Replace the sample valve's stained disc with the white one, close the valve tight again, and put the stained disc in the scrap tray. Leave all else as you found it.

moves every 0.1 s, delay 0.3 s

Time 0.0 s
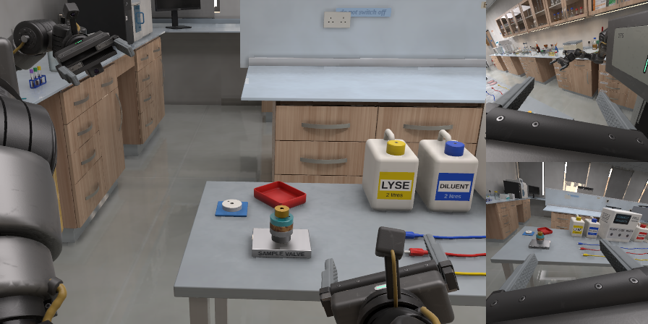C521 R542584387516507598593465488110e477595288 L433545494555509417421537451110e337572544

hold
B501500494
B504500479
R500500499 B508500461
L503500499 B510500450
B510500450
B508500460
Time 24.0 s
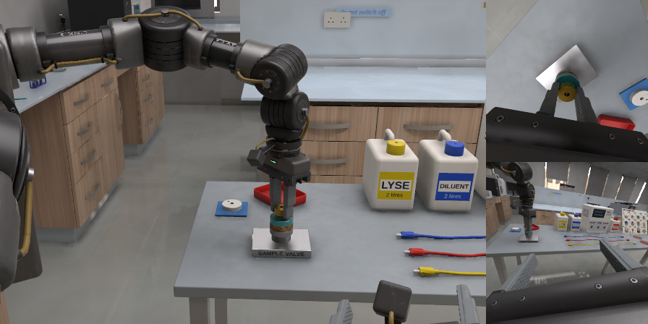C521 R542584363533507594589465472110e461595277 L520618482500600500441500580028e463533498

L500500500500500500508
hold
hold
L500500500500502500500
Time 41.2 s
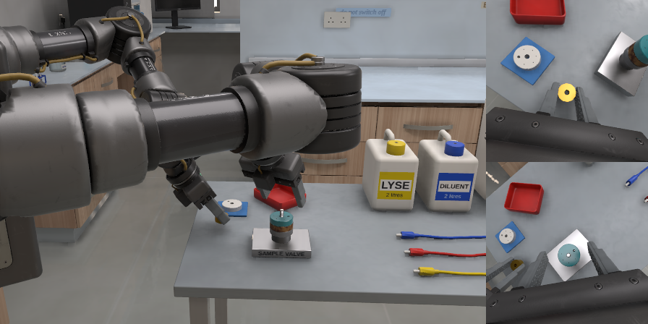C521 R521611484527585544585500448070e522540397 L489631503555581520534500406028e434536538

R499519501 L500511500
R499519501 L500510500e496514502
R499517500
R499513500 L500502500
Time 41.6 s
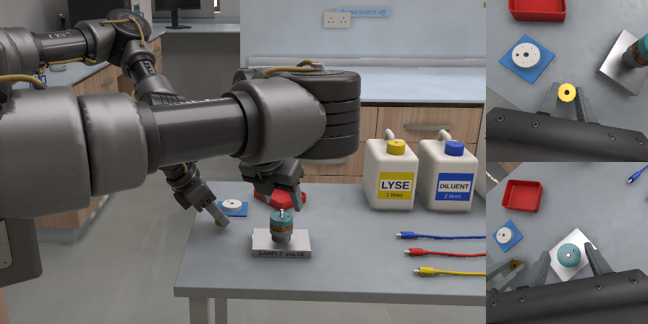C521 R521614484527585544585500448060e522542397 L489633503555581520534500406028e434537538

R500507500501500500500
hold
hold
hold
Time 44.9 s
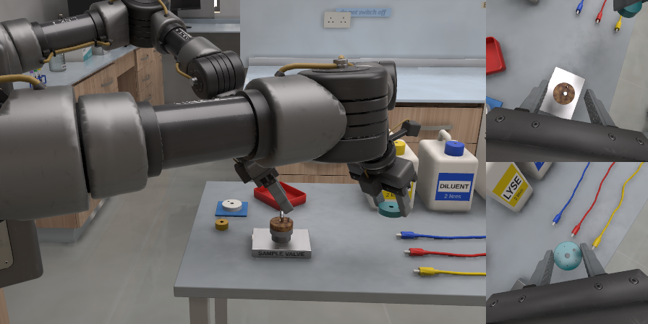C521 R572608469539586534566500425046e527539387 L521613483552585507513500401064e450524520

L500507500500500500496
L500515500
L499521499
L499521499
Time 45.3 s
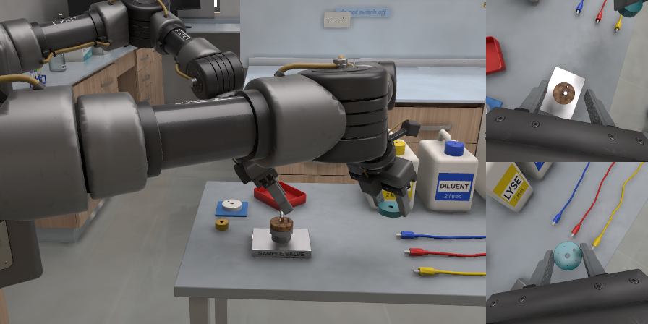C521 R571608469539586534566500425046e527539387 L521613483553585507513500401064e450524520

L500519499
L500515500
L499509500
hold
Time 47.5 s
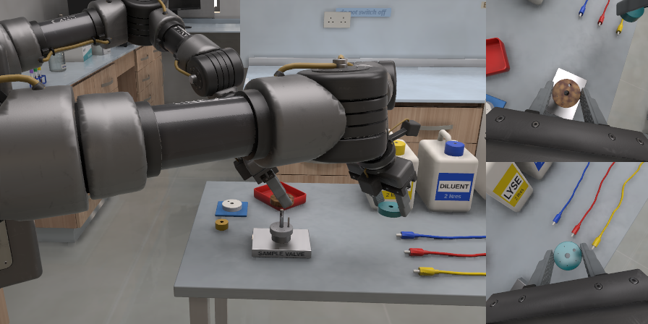C521 R571608468539586534566500425046e527539387 L521611484553585508514500401047e449523521

L503507560500489500500
L503506559500490500500
L503506559501490500500
L502509559501490500500e492508509
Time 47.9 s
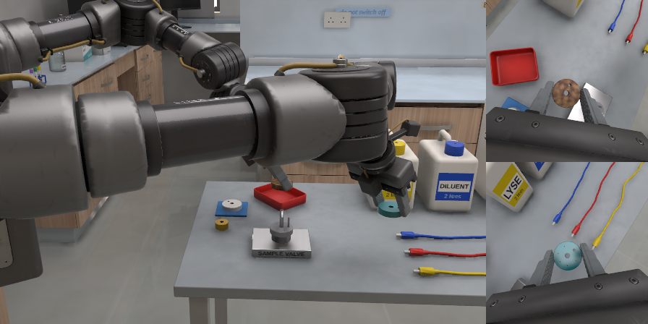C521 R571608469539586534566500425046e527539387 L523611505551585514526500403047e443524528

L502513555500490499500
L502520541500493499500
L501527525500495500500
L500525511501498500500
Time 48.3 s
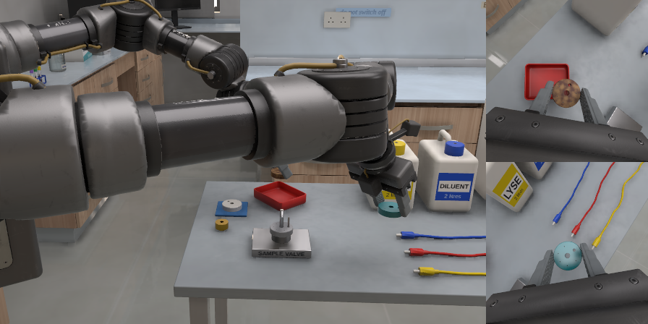C521 R571608468539586534566500425046e527539387 L524614529548585521539500408047e438528534

L500519503
L500510500
hold
L500499499
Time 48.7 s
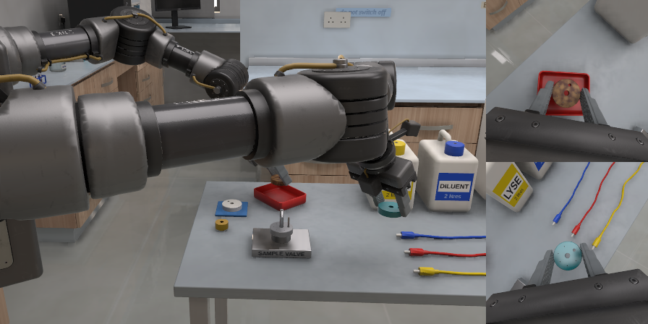C521 R572608469539586534566500425046e527539387 L525624541547585525546500411047e438535535

hold
hold
hold
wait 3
L499506498
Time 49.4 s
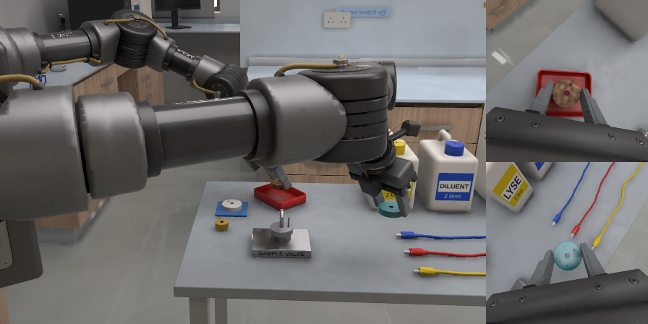C521 R571608469539586534566500425046e527539387 L525626541547585525546500411047e438537535

L499513498
L499518498
L500517500
L500514499
L500510499
hold
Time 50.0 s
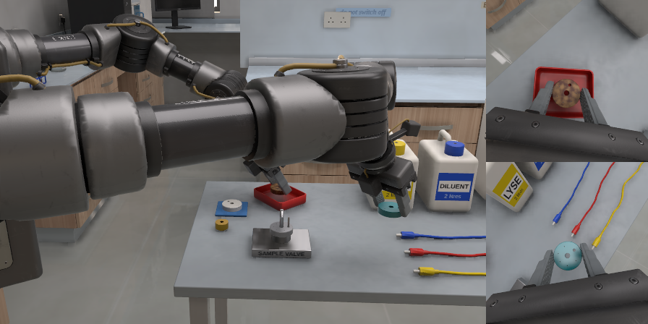C521 R571608468539586534566500425046e527539387 L524630540547585525546500411047e439540534

L500501500
hold
hold
hold
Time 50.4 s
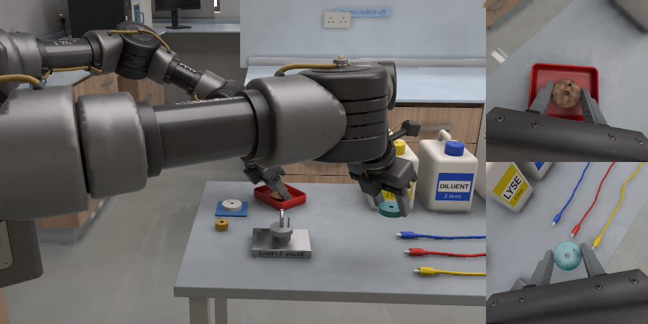C521 R571608469539586534566500425046e527539387 L525635540547585525546500411047e440543533

L499499499500500500514
L499499500500500500507
hold
L500500500
hold
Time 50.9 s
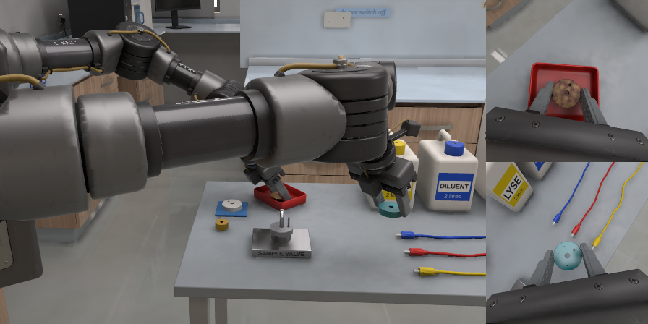C521 R571608469539586534566500425046e527539387 L524635540547585525546500411054e439543533

hold
L500492500
L500479500
L496467498500496500500e498475502
L488463495500489500500
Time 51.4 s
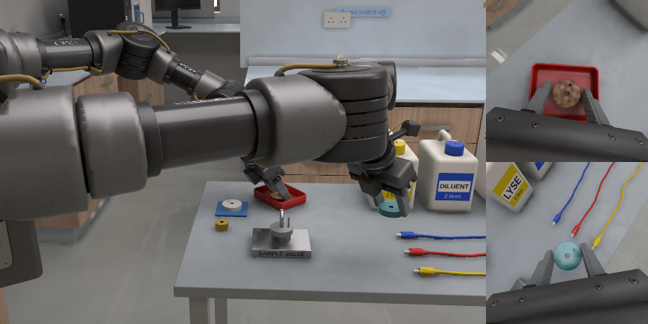C521 R571608469539586534566500425046e527539387 L525635540547585525546500411054e439543534

L478469492500481500500
L470480489500473500500
L465490487500468501500
L463495485500466501500
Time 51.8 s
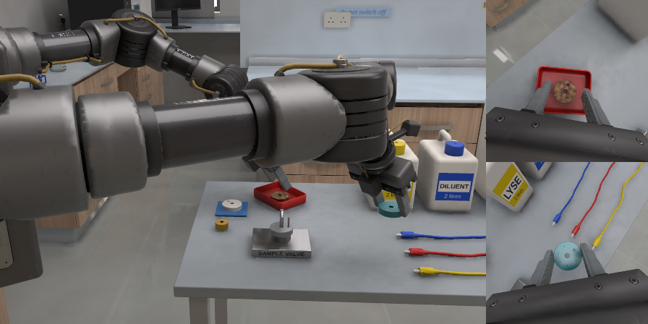C521 R571608469539586534566500425046e527539387 L523624539545585527551500414054e438535534

L462497484500466501500e519491479
L462497484500466501500e521482474
L464501486500469501500e522480471
L469509487500473501500e520488473
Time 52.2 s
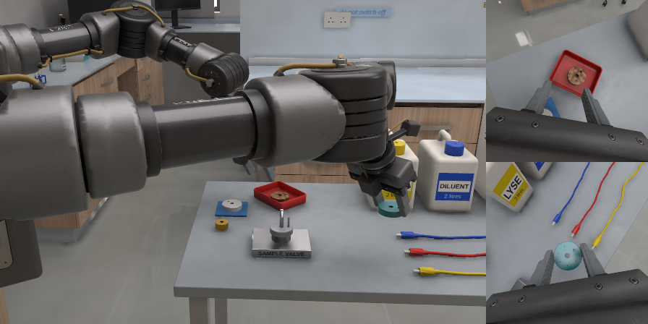C521 R571608469539586534566500425046e527539387 L510618534531585542581500441054e441532532

L477515491500481501500e516495478
L488517496500489501500e511500485
L495513499
hold
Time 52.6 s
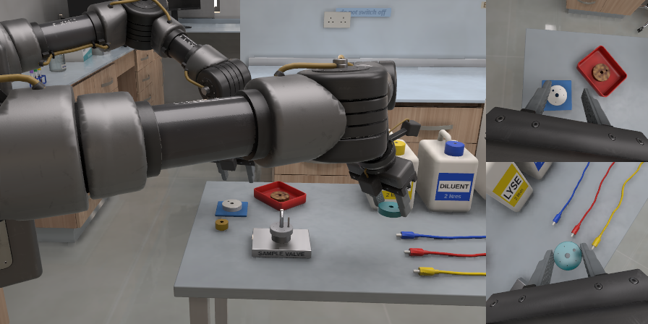C521 R571608468539586534566500425046e527539387 L496619528512585551598499479054e449525522

hold
L500500500
hold
L500501500500500500506
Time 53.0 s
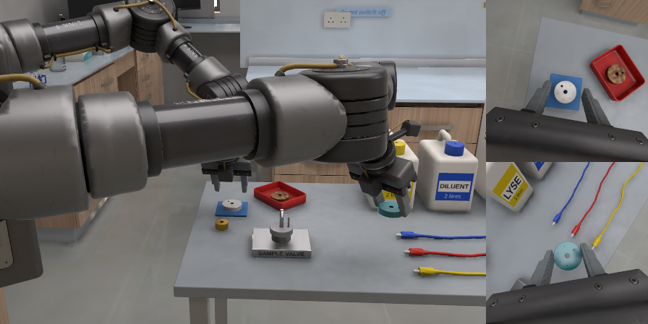C521 R572608469539586534566500425046e527539387 L493624527506585552599500488054e452526518

L500506500
L501513501
L501518501
L501519501
L500517500
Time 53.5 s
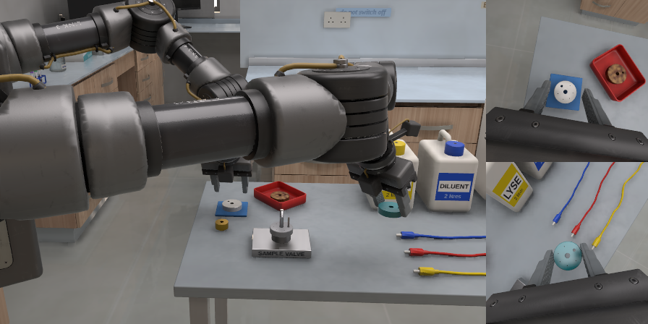C521 R571608469539586534566500425046e527539387 L493625527506585552599500488060e452527518

L500513500
L500507500
hold
hold
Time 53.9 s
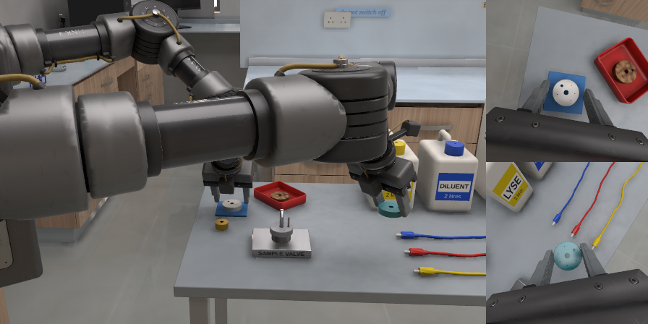C521 R571608469539586534566500425046e527539387 L493631528506585552599500488060e453533517

hold
L499500500500500500460
L499500500500500500460
L500500500500500500460
L500500500500500500490
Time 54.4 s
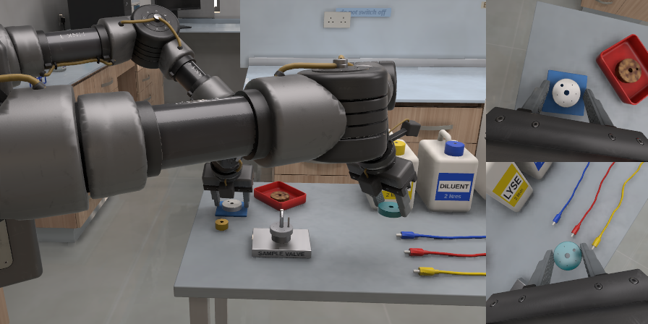C521 R571608468539586534566500425046e527539387 L493634528506585552599500488060e453534517

L500493500500500500490
L500482500500500500490
L502470497500505500500
L506463491500513500500
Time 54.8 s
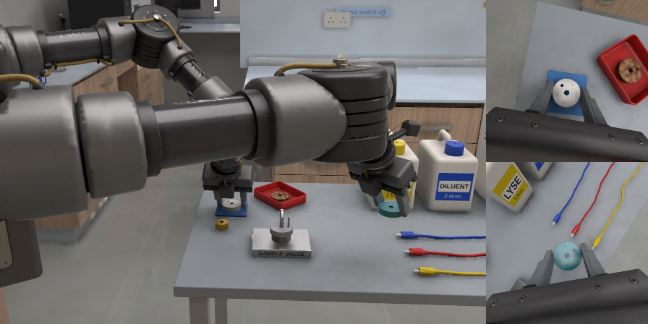C521 R571608468539586534566500425046e527539387 L493634528506585552599500488047e453534517

L511466484500523500500e491466503
L516476479500530500500
L517486477500534500500
L518491476500535500500e485497518
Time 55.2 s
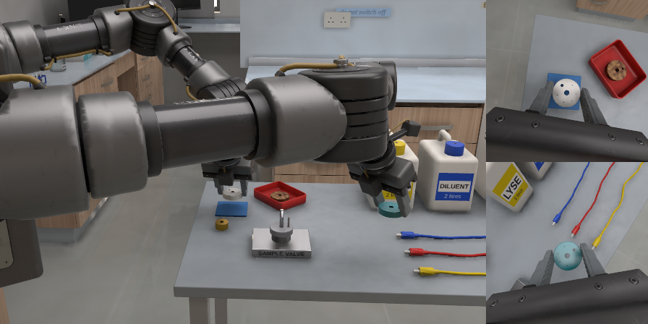C521 R572608469539586534566500425046e527539387 L494624527510585551598500481047e451526519

L518492476499535499500e483503522
L516492476499535500500e482500521
L516491475500536499500e483495517
L516491474500536499500
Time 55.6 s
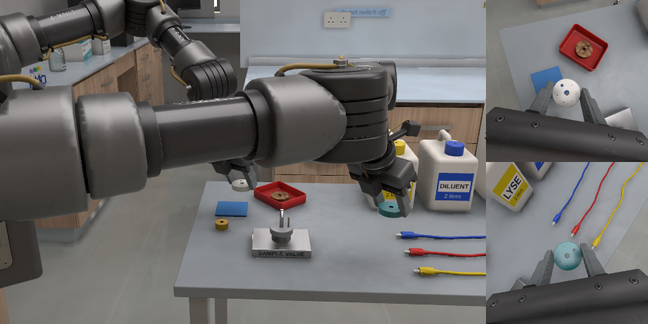C521 R572608468539586534566500425046e527539387 L501617518531585542580501440047e447519522

L515492473500536500500
L515492473499536500500
L515492474499536500500
L514492474499536500500
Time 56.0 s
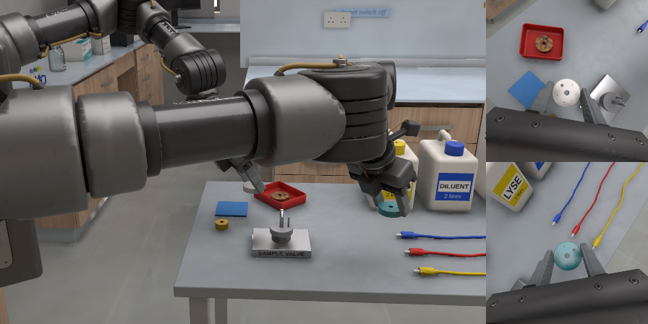C521 R571608469539586534566500425046e527539387 L508614508547585522542501409047e441518529

L513492473499536500500e497500503
L513492473499536500500e502499498
L512492473500536499500e506499494
L511492474500535499500e509499491
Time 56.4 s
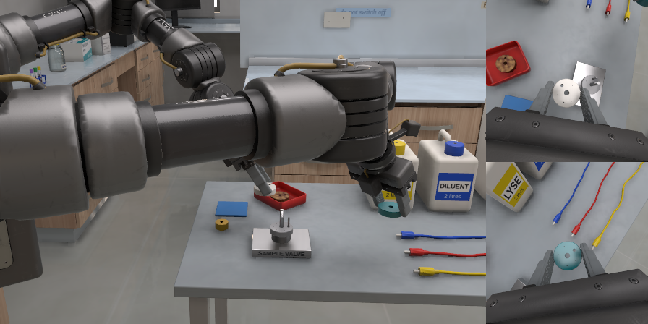C521 R571608469539586534566500425046e527539387 L514611497552586497493500400047e436519533

L509497478500531500500
L507504483500525500500
L504512488500516500500
L502515494500508500500
